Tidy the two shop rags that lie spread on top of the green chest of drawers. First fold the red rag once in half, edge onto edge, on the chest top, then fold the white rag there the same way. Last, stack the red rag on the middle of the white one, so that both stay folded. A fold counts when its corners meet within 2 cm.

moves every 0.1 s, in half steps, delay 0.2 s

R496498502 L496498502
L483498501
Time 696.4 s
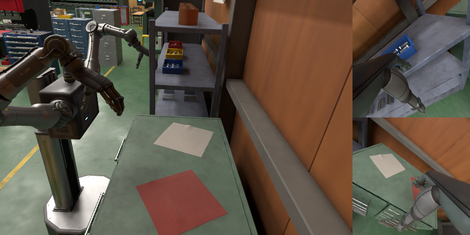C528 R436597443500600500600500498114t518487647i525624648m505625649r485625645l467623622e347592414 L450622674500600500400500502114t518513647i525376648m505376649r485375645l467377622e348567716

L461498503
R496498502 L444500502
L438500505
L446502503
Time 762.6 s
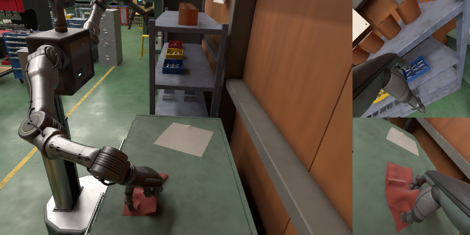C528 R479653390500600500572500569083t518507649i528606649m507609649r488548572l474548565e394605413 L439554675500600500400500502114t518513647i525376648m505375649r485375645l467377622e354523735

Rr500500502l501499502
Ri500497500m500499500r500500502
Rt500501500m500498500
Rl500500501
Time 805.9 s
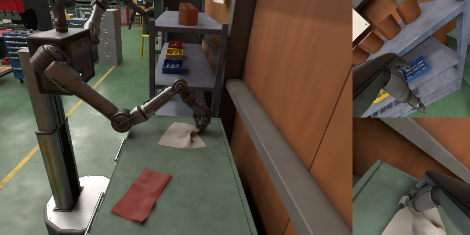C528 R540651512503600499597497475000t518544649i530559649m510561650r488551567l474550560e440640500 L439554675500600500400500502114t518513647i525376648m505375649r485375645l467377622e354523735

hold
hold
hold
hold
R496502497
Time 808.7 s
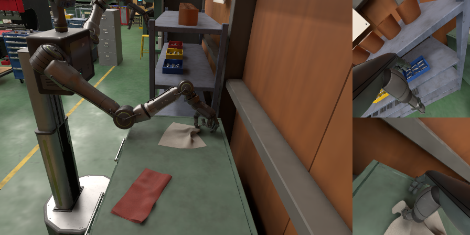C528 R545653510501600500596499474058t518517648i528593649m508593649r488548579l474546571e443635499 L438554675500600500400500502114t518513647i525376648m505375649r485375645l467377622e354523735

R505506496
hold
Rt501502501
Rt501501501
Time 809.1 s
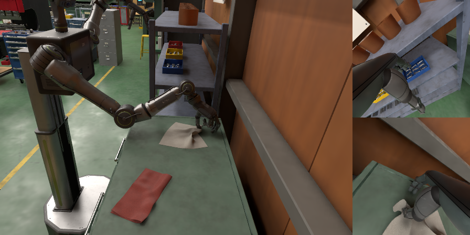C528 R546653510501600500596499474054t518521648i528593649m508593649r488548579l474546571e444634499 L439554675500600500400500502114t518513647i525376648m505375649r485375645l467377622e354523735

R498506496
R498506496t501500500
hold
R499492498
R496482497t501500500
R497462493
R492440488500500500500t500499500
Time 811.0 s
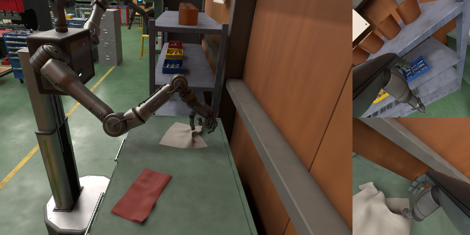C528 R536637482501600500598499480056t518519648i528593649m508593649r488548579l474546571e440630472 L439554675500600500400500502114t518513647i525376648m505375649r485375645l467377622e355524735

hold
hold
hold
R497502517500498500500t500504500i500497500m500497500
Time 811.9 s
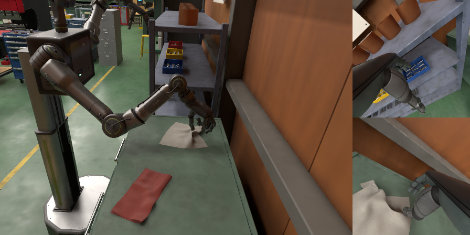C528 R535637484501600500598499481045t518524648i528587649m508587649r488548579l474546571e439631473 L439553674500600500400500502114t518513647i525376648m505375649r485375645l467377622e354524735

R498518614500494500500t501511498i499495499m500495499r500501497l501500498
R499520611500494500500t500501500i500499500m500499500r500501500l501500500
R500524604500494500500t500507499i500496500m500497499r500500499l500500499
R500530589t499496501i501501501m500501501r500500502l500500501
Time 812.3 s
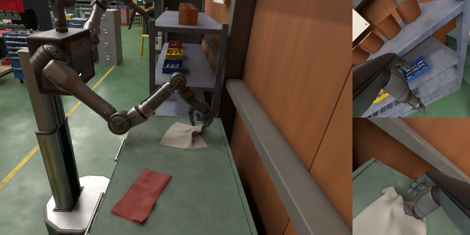C528 R535641502501600500599499485036t518530648i528583649m508583649r488548578l474546571e441636487 L439554675500600500400500502114t518513647i525376648m505375649r485375645l467377622e354523735

R498538561502496499500i500501500
R496546533r500500501
R496542511t500498500
R496532502
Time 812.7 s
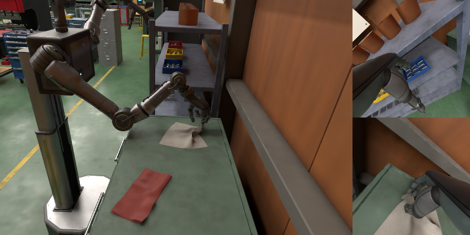C528 R536645518500600500599499487034t518531648i528582649m508582649r488548579l475546571e441639501 L439554675500600500400500502114t518513647i525376648m505375649r485375645l467377622e354523735

R496516497500500500500
hold
hold
hold
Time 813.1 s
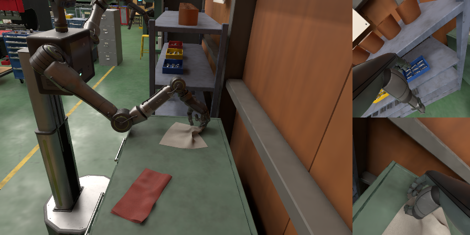C528 R535652520501600500599499488036t518529648i528583649m508583649r488548579l475546571e438642503 L439554675500600500400500502114t518513647i525376648m505375649r485375645l467377622e354523735

hold
R498498496
R498500496
R498504496
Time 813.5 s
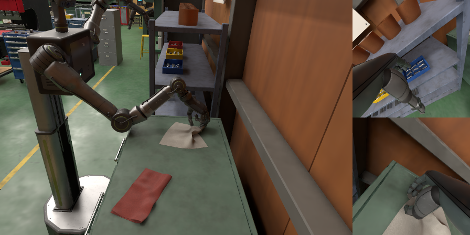C528 R535652520500600500599500488036t518529648i528583649m508583649r488548579l475546571e438642503 L439554675500600500400500502114t518513647i525376648m505375649r485375645l467377622e354523735

R497506499
R497508499
R497508499
R496508497
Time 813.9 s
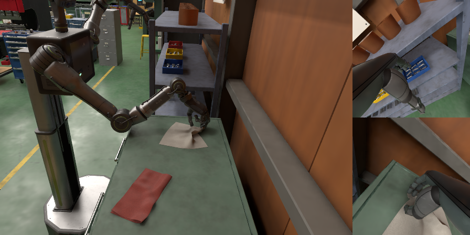C528 R536653520500600500599500488036t518529648i528583649m508583649r488548579l475546571e438642503 L439554675500600500400500502114t518513647i525376648m505375649r485375645l467377622e354523735

R496508497
Rm500501500
hold
R498508496
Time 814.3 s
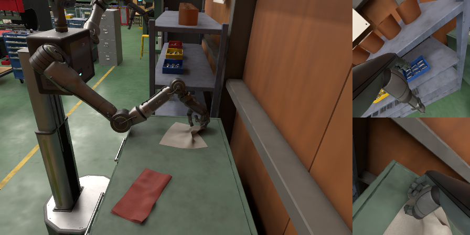C528 R535653520501600500599499488036t518529648i528583649m507582649r488548579l475546571e438643503 L438554675500600500400500502114t518513647i525376648m505375649r485375645l467377622e354523735

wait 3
Rm500501501
R498508496501500502500t501500500
hold
Rm500502501
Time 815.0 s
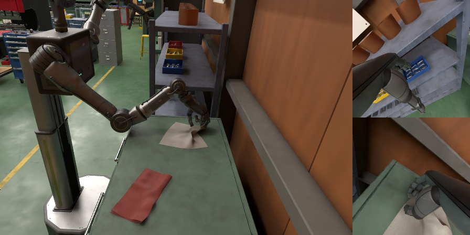C528 R536653520501600500599499488036t518529648i528583649m507582649r488548579l475546571e438642503 L438554675500600500400500502114t518513647i525376648m505375649r485375645l467377622e354523735

R496506497
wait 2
R498508496t501495501i500504501m500507502
R501508497t501491500i500508500m500512501
R503508496t501486500i500511500m500517501
R505508496t500482500i500514500m500520501
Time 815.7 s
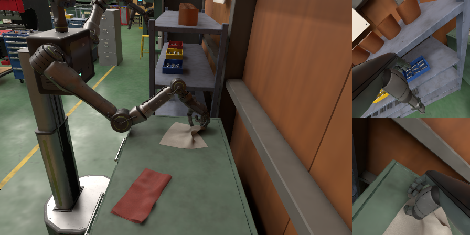C528 R536653520500600500599500488037t518528648i528583649m507582649r488548579l475546571e438642503 L439554675500600500400500502114t518513647i525376648m505375649r485375645l467377622e354523735

R506508495t500481499i500516499m500521500
R506508495t500481499i500517499m500522500
R506508495t500482498i500510500m500521499
R505506496t500484498i500506501m500520499
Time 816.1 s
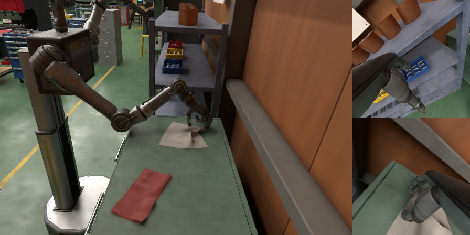C528 R537653520501600500599499488073t518510648i528600649m507601648r488548579l475546571e439642503 L438554675500600500400500502114t518513647i525376648m505375649r485375645l467377622e354523735

R505506496t501484498i500505501m500519499
R505506497t500492499i500505500
R505506497t500505502i500505500m500504500
R507508497t499510502m500498500
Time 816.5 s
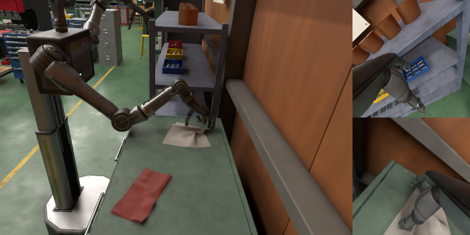C528 R538653519501600500599499488113t518488646i528612650m507626647r488548579l475546571e439641503 L439554675500600500400500502114t518513647i525376648m505375649r485375645l467377622e354523735

R506506495m500494501
R506508495t500512502i500497500m500494502r500500499l500500499
R505508496t500521503i500490501m500488503r500500496l501500497
R505508496t501528502i499486501m500483503
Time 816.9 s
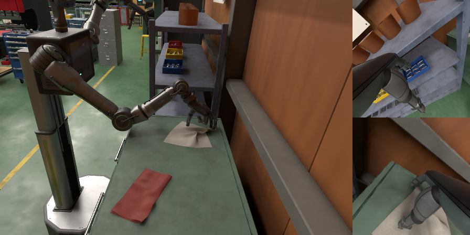C528 R540653519500600500599500488113t518492647i528617650m507628647r488548579l475546571e440640503 L438554675500600500400500502114t518513647i525376648m505375649r485375645l467377622e354523735

R505510496t501522501m500486502r500500496l501501497
R506512495t501511500i500496500r500500497l501501497
R506512495t501508498i500490498m500488499r500500497l501501497
R505512496m500489499r500501497l500500497
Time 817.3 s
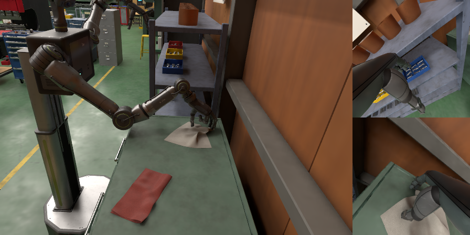C528 R541653519500600500599500488076t518515650i527603651m507614650r488548575l475547568e441638503 L438554675500600500400500502114t518513647i525376648m505375649r485375645l467377622e354523735

R505510496t500503499i500495499m500493500r500501497l500500497
R505508497t500501499i501498500m500496500r500501497
R505508497m500497501r500501498l500501499
R505508496r499501501l500501501
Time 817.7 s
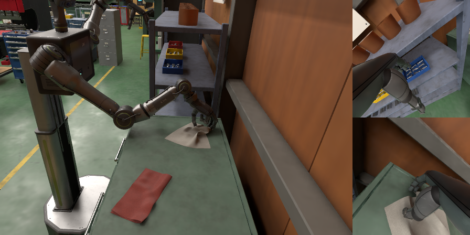C528 R542653519500600500599500488060t518521648i527594649m507604648r488549571l475547564e442637502 L439554675500600500400500502114t518513647i525376648m505375649r485375645l467377622e354523735

R503508496i500498500m500499501r500500503l500500502
Rr500499504l500499503
Rt500500501l501499503
Rm500501501r500500503l501499503
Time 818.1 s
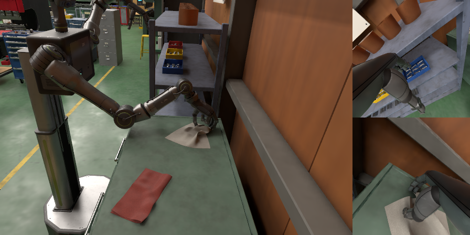C528 R544653519500600500599500488057t518521647i528593649m507599648r488549571l474548564e443637502 L439554675500600500400500502114t518513647i525376648m505375649r485375645l467377622e354523735

Rr500500502
Ri500499500r500500502l500500502
R499496498500500500500t500502500i500498500m500500501
R498484496t500508499i500495500m500497500
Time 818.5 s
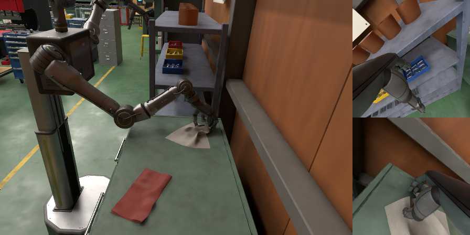C528 R544653519500600500599500488057t518521648i528592649m507598649r488549575l475547568e443636502 L438554675500600500400500502114t518513647i525376648m505375649r485375645l467377622e354523735

R497468495501500502500t501516497i499492499m500493499r500500497l500501497
R495442485501502502500t501516497i499492499m500492499l501501497
R489424468t500507499r500500497l501501497
R482428433500504500500t499485502i501508501m500500501r500500502l500500502
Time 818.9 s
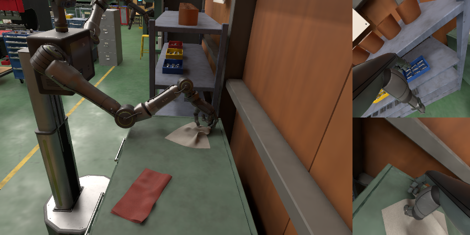C528 R544650518500600500599500488039t519532646i528585648m507593648r488549574l474547567e443635502 L439554675500600500400500502114t518513647i525376648m505375649r485375645l467377622e354523735

R476446403500506500500l500500503
R480470415
Rr500500502l500500502
R494496483r500500502
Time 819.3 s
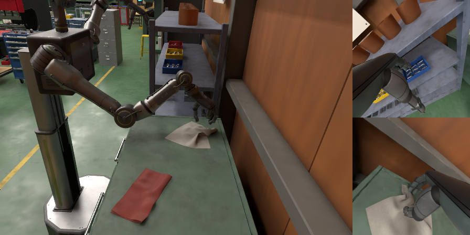C528 R541640508500600500599500485051t518522648i528590649m507591649r488549575l475548568e445631495 L439554675500600500400500502114t518513647i525376648m505375649r485375645l467377622e354523735

Rr500500502l500499501
Rr500500502l500499501
Rr500499502
hold
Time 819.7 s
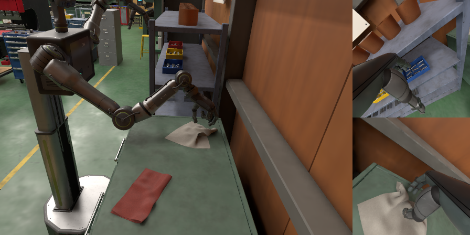C528 R541639504499600500599501485054t518520648i528591649m507592649r488548577l474547570e445631490 L439554675500600500400500502114t518513647i525376648m505375649r485375645l467377622e355524735

Rl501500501
R496498491
R493492477
R489486457500502500500
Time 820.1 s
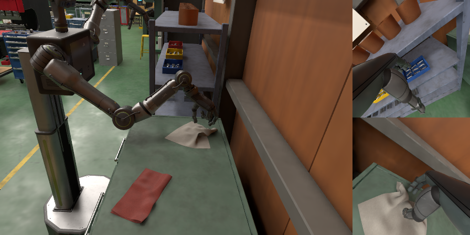C528 R541639504499600500599501485054t518520648i528591649m507592649r489548579l475547571e445631490 L439554675500600500400500502114t518513647i525376648m505375649r485375645l467377622e354523735

R482480433500504500500
R478476415
R475474405502504499500
R477474409502504499500
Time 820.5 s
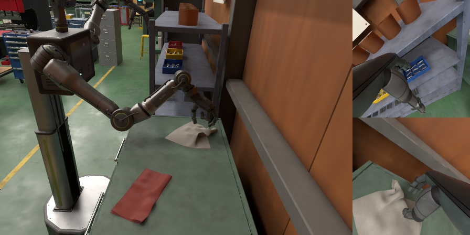C528 R539637497500600500599500484054t518520648i528591649m507592649r489547579l475547571e444630485 L439554675500600500400500502114t518513647i525376648m505375649r485375645l467377622e354524735

R480478421
R485482439500504500500
R489486457
R491490471
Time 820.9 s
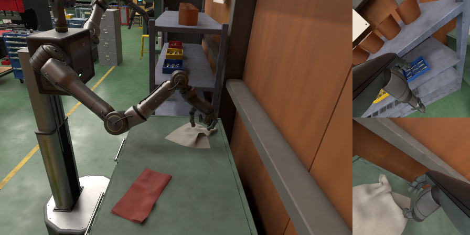C528 R536633482500600500598500482054t518520648i528591649m507592649r489547579l475547571e441628472 L439553674500600500400500502114t518513647i525376648m505375649r485375645l467377622e355524735

hold
hold
hold
hold
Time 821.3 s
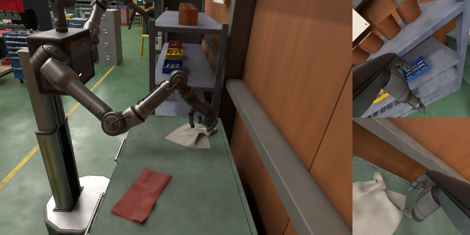C528 R535632478500600500598500480054t518520648i528591649m507592649r489547579l475547571e440626468 L439554675500600500400500502114t518513647i525376648m505375649r485375645l467377622e355524735

R478504504500496500500t500502500i500498500m500498500
R456510510499490503500t500506500i500495500m500494500
R428520516500482504500t500509500m500495500
R409524523501478506500t500504500i500495500m500495500
R393530526501474506500t500503500i500495500m500495500
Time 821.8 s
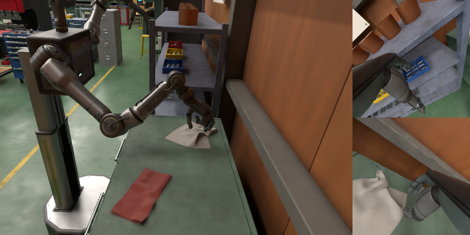C528 R531633479499600500599501484047t518523648i528588649m507588649r489547579l475547571e439628467 L439554675500600500400500502114t518513647i525376648m505375649r485375645l467377622e355524735

R383534528502472508500t500503500
R379536530502470508500t500505499m500498499r500500499l500500499
R381536529502472510500t500499500i500499500m500499500l500499500
R394534528500474509500t500499500l500499500
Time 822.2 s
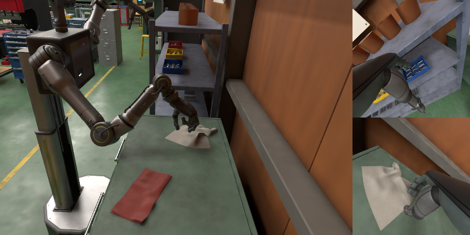C528 R513638484497600499600503498036t518528648i528582649m507582649r489547579l475547571e429637462 L439554675500600500400500502114t518513647i525376648m505375649r485375645l467377622e355524735

R409534523500476509500t501507499i499495499m500496499r500501498l500500499
R437542516t500500501i500499500m501500500r500501500l500501500
R460548510503490505500t500502500i500499500m500499500
R480544505t499497501i500503501m500502501l500500501
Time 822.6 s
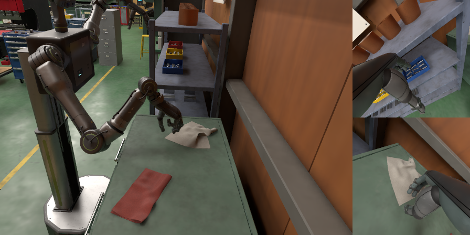C528 R496644488493600498599507513030t518532647i528579649m507580648r489548577l475546570e419645459 L439554675500600500400500502114t518513647i525376648m505375649r485375645l467377622e354523735

R491532500i500502500
R496518497
R497508499
R497502499
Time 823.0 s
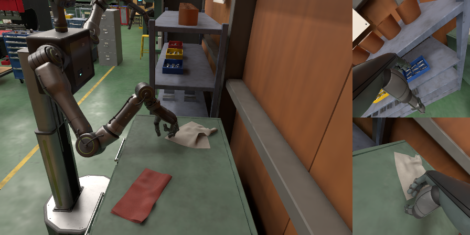C528 R493651489491600499598509516034t518530648i528581649m508581649r489548578l474546571e413649459 L439554675500600500400500502114t518513647i525376648m505375649r485375645l467377622e354523735

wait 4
R497500499
R497502499
hold
R496502497
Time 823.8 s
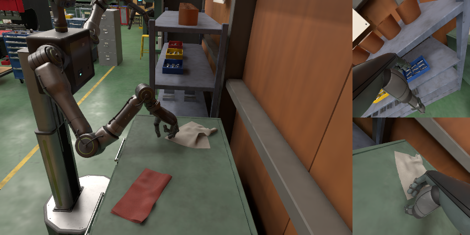C528 R493652489491600499598509516034t518530648i528582649m508582649r489548578l474546571e413650459 L439554675500600500400500502114t518513647i525376648m505375649r485375645l467377622e355523735

R496502497
hold
hold
hold
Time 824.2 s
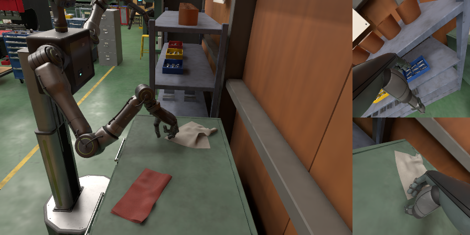C528 R493652489491600499598509516034t518530648i528582649m508582649r489548578l474546571e412650459 L439554675500600500400500502114t518513647i525376648m505375649r485375645l467377622e355523735

hold
R497502499
hold
R496502497
R490502487500496500500i500500501
R484502475500492500500
R470502455500484500500
R461502436500478500500
R455500424500474500500
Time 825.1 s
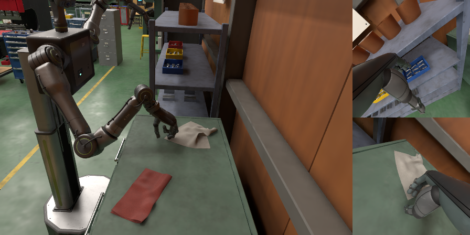C528 R492652488492600498598508518034t518530648i528581649m507581649r489548578l474546571e411650457 L439554675500600500400500502114t518513647i525376648m505375649r485375645l467377622e355523735

R456500417500472500500
R462498414501470502500i501500500
R470498412501468502500
R476498412501466502500
